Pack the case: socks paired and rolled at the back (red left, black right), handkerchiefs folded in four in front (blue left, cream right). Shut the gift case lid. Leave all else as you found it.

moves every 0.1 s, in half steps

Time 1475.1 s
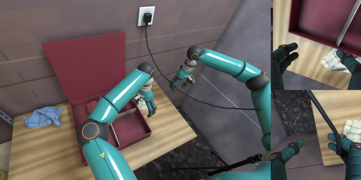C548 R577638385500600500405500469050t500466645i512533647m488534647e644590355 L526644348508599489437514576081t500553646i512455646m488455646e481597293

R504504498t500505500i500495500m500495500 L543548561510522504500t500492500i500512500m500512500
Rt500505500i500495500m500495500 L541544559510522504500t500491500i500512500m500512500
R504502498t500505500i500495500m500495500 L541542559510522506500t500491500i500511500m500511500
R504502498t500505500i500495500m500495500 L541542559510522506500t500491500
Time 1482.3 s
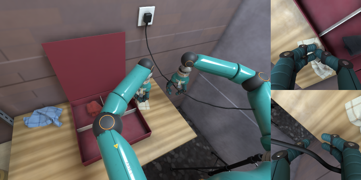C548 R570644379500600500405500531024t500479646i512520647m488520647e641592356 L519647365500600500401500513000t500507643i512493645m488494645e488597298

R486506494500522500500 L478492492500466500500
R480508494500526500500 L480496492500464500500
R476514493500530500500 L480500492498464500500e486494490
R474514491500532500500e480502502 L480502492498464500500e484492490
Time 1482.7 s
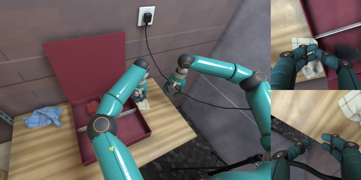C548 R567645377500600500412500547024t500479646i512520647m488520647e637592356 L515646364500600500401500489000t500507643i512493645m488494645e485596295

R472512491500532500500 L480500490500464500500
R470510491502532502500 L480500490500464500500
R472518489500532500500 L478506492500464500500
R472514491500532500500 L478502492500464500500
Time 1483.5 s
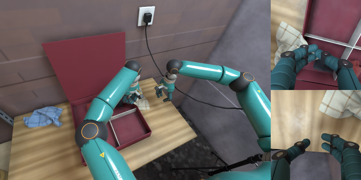C548 R553652373500600500447500585024t500479646i512520647m488520647e626594356 L505647359500600500423500436000t500506643i512496644m488495645e478596290

R470522493500530500500 L488504496500474500500
R470522495500530502500e472504495 L490504496500476500500t500495498i500503499e492496494
R470522495500528502500 L492504496500478500500e494494494
R470520495502530500500 L492504496500478500500m500505498
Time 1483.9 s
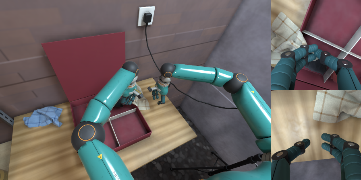C548 R547657372500600500467500594024t500479646i512520647m488520647e620595355 L503648358500600500437500423000t500505643i512497644m488494645e476596289

R468522495500530500500 L492506496500478500500t500495498
R468524495500530500500 L490506496500478500500
R472524495500526500500 L492504496500478500500
R482514496502516500500 L494502496500486500500t500495498i500503499m500506498
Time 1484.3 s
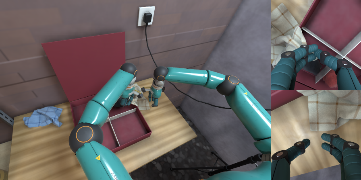C548 R540662371500600500488500599024t500479646i512520647m488520647e613598354 L501649358500600500450500413000t500505643i512496644m488494645e475596288

L498500498
hold
Lt500494497i500504499
R498500500t500499500i500501500m500501500
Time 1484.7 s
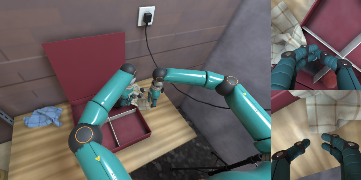C548 R540662371500600500491500600024t500479646i512520647m488520647e612598353 L501649357500600500452500412000t500505643i512497644m488494646e475596288

R490508504
R480518506502498500500t500498500i500502500m500502500 Lm500507497
R476524507504498500500
R478524508504498502500
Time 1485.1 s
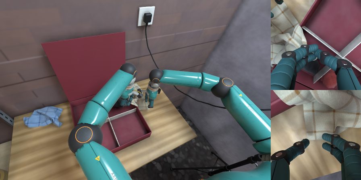C548 R535666372500600502490498599027t500477646i512521647m488522647e608601352 L501649357500600500452500412000t500505643i512497645m488494646e475596288

R486528506
R494530504
R498518500
R500506500
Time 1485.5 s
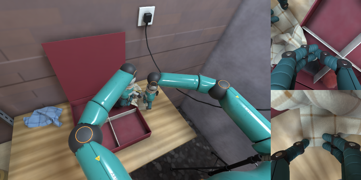C548 R534671373499600502489497599028t500477646i512522647m488522647e606604352 L501649357500600500452500412000t500505643i512497645m488494646e475596288

R500500500
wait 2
R500504500
R500506500t500501500i500499500m500499500
R500508498t500505499i500496499m500496499
R498510498t500509498i500493498m500493498
R500508498t500511496i500491497m500491497
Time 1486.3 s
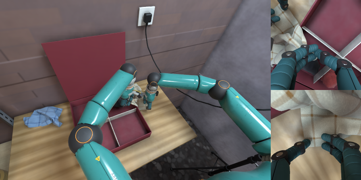C548 R534671372499600502489498599020t500481644i512518646m488519646e606604352 L501649357500600500452500412000t500505643i512497645m488494646e475596288

R502506496i500493498m500492498
R502504496t500505499i500494499
R500502494t500503500m500496500
R500502492t500503500i500497500
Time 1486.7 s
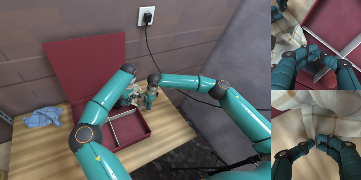C548 R534672371499600503489497599004t500490642i512511644m488511644e606604352 L501649357500600500452500412000t500505643i512497645m488494646e475596288

Rt500503500i500497500m500497500
Rt500503500i500497500m500497500
R500502498t500503500i500497500m500497500
Ri500497500m500497500
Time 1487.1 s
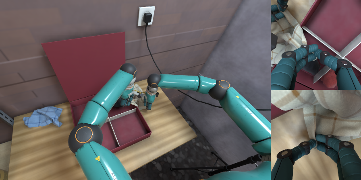C548 R534672371499600503489497599000t500493642i512508644m488508644e607604352 L501649357500600500452500412000t500505643i512497645m488494646e475596288

R500502498t500503499i500497499
Rt500504499i500496499m500497499
Rm500497499
hold
Ri500496499m500496499
hold
Rt500504499i500495499
hold
R500496498t500505498 L500498500500498500500
R500484498i500495498m500495499e498484500 L502494500500492500500
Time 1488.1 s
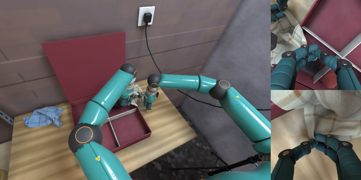C548 R534671370499600503489497599000t500493643i512507645m488507645e607604352 L501649357500600500453500412000t500505643i512497645m488494646e475596288

R504468500502498500500t500505498 L504490500500486500500e502492500
R514456502504494500500i500495498 L506486498502480498500
R520452504504492500500t500506498 L510482500504478498500
R524456503502490500500i500494498 L510488498504478498500
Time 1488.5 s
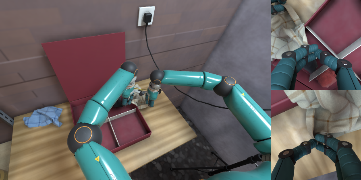C548 R537663371499600505486495599000t500493643i512507645m488506645e610598353 L503646357501600501465502406000t500505643i512497645m488494646e475595287

R522452504502490500500m500495498 L508486498506480498500
R522454504504490500500 L508486498504480500500
R522456500504492500500t500506497m500494498 L512484496504480500500
R528458501506492500500 L516482492506480498500
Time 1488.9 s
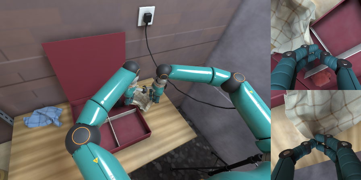C548 R542653371498600507479492597000t500494644i512507646m488506645e616593354 L505643357501600505480505402000t500505643i512497645m488494646e474593286

R530458501506492502500 L518478490508480498500
R528460503506492502500t500507497 L520476490508482500500
R528460503508492502500 L520476492508482500500
R530460501508492502500 L520476492508482498500
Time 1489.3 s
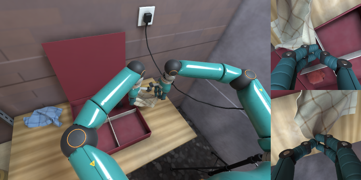C548 R547645372496599512474488596000t500494644i512507646m488506646e624588354 L509639355500599511492511401000t500504643i512497645m488495646e472591284

R532460499508492500500 L520476492508482498500e498480492
R532462501506492500500i500493497 L520478492508482500500
R534460499508492502500 L522476488508482500500
R538458497510490504500 L526470487512482500500
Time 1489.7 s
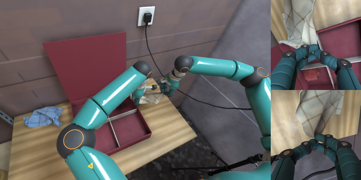C548 R555636372494598518467480592000t500494643i512507646m488506646e633583354 L514633353498598518508518402000t500504643i512497645m488495645e472587282

R542458493512490504500e556476489 L528466485514482502500
R542460493512490504500e556476487 L530468483514482502500e502476490
R540458493512490504500 L530468483514482502500
R540456495512488506500 L530464485516482502500
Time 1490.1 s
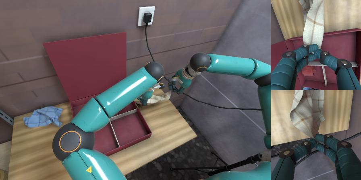C548 R564626371488596527461470587000t500494643i512507646m488506646e645579351 L520626350494596528521529407000t500504643i512497645m488495645e472582280

R532470495510492504500 L522474488512486502500
R514484498 L510486494
hold
hold
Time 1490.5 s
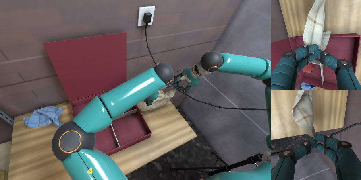C548 R568622370485594531459466584000t500494643i512507646m488506646e650577350 L523622348491594533526534410000t500504643i512497645m488495645e473579280

L500502500500500500500
hold
hold
hold
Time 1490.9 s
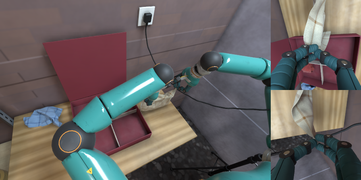C548 R568622370485594531459466584000t500494643i512507646m488506646e650577350 L523622348491594533526534410000t500504643i512497645m488495645e473579280

hold
hold
hold
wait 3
R512478490508498504500 L510478490508494502500
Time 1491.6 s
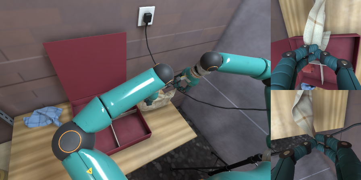C548 R568622370485594531459466584000t500494643i512507646m488506646e650577350 L523622348490594533527535410000t500504643i512497645m488495645e473579280

R526456483514498508500 L518456478514488506500
R532446479516500508500 L523446473518486506500
R530448481516502508500 L521452474518486506500
R528460483514500506500 L516460478514488506500
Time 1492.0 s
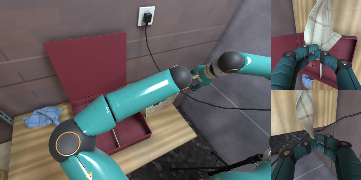C548 R574610366479588542461453579000t500494643i512507646m488506646e659575346 L527611343482588544534547419000t500504643i512497645m488495645e475573278

R526468481512500504500 L518468478510490506500
R524474481510500504500 L519472476510490504500
R522474481510500504500 L517474476510492504500
R514484486 L510484484506494502500
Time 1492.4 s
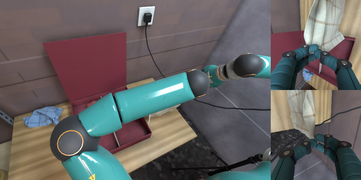C548 R579605363476584548462446575000t500494644i512507646m488506646e665573343 L530605339477584549537554424000t500504643i512497645m488495645e478568278

hold
hold
hold
hold
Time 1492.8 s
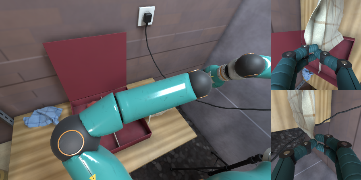C548 R580604362476584549463446575000t500494644i512507646m488506646e665573343 L531605338476584549538554425000t500504643i512497645m488495645e478568278

hold
B498500500
B496500500
B494499500
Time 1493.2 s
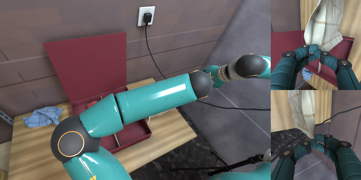C548 R580605361476584549463446575000t500494644i512507646m488506646e666573342 L531605337476584549538554425000t500504643i512497645m488495645e479568277

B493499500
R502500500500500502500 B492498500
Re504494496 B492498500
B491499500
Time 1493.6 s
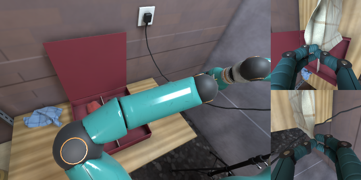C548 R582604358476584549463446575000t500494644i512507646m488506646e668573339 L534605335476584549538554425000t500504643i512497645m488495645e481568274

B490499500
B490498500
B490498500
B491498500
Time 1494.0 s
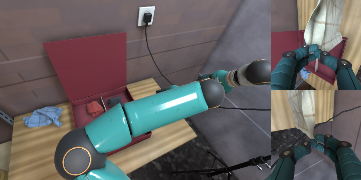C548 R585605355476584549463446575000t500494644i512507646m488506646e671572335 L536605331476584549538554425000t500504643i512497645m488495645e483567271

B491499500
B492499501
B493499501
B494499500
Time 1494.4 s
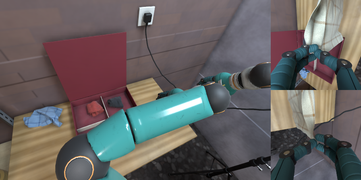C548 R586605352476584549463446575000t500494644i512507646m488506646e673572332 L537605328476584549538554425000t500504643i512497645m488495645e485567267

B495499499
B496499500
hold
hold
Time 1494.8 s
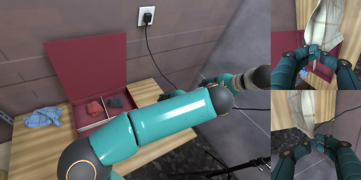C548 R587604350476584549463446575000t500494644i512507646m488506646e674572331 L538605327476584549538554425000t500504643i512497645m488495645e486567266

B499500500
B497500500
B495499500
B494499500
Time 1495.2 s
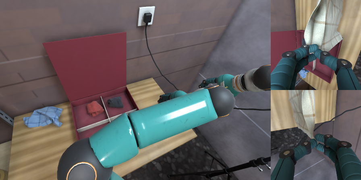C548 R588605349476584549463446575000t500494644i512507646m488506646e674572330 L539605326476584549538554425000t500504643i512497645m488495645e486567265

B493499500
B492499500
B491498500
B490498500
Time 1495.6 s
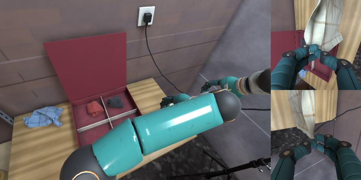C548 R590605346476584549463446575000t500494644i512507646m488506646e676572327 L541605323476584549538554425000t500504643i512497645m488495645e488567262

B490498500
B490498500
B490499500
B490499500
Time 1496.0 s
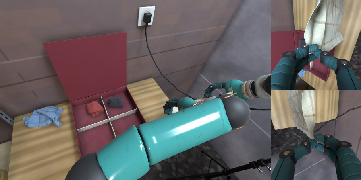C548 R592605343476584549463446575000t500494644i512507646m488506646e679572323 L544605319476584549538554425000t500504643i512497645m488495645e491567259

B491499500
B492498500
B493498500
B494499500
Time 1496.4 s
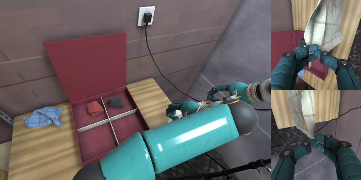C548 R594605340476584549463446575000t500494644i512507646m488506646e681572320 L545605316476584549538554425000t500504643i512497645m488495645e493567255

B496500500
B497500500
hold
B499499500
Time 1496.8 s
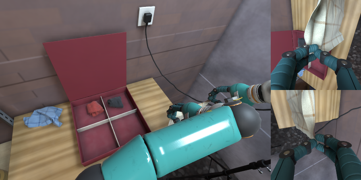C548 R595605339476584549463446575000t500494644i512507646m488506646e681572319 L546605315476584549538554425000t500504643i512497645m488495645e494567254

B497499500
B494499500
B492499500
B492499500
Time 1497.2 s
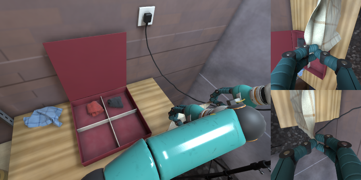C548 R596604336476584549463446575000t500494644i512507646m488506646e683572317 L548605313476584549538554425000t500504643i512497645m488495645e495567252

B493499501
B502500500
B508501500
B511502500
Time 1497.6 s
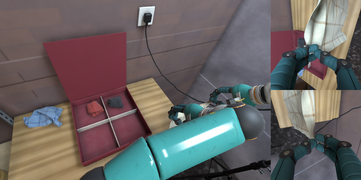C548 R595604338476584549463445575000t500494644i512507646m488506646e682572318 L547605314476584549538554425000t500504643i512497645m488495645e494567253

hold
hold
hold
hold
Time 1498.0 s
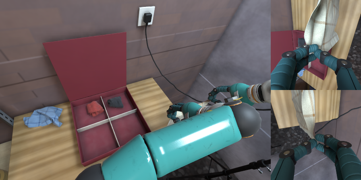C548 R595604339476584549463446575000t500494644i512507646m488506646e681572319 L546605315476584549538554425000t500504643i512497645m488495645e493567254

hold
hold
hold
hold
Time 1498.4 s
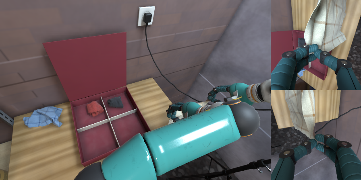C548 R595605339476584549463446575000t500494644i512507646m488506646e681572320 L546605315476584549538554425000t500504643i512497645m488495645e493567255

hold
hold
hold
hold
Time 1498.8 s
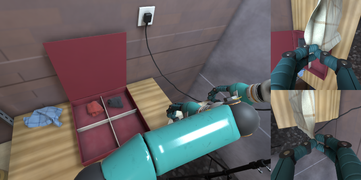C548 R595605339476584549463446575000t500494644i512507646m488506646e681572320 L546605315476584549538554425000t500504643i512497645m488495645e493567255

hold
hold
hold
B501500500
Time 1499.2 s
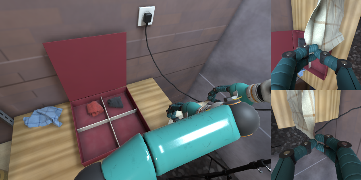C548 R595605339476584549463446575000t500494644i512507646m488506646e681572320 L546605315476584549538554425000t500504643i512497645m488495645e493567255

B504501500
B505501500
B505501500
B499500500
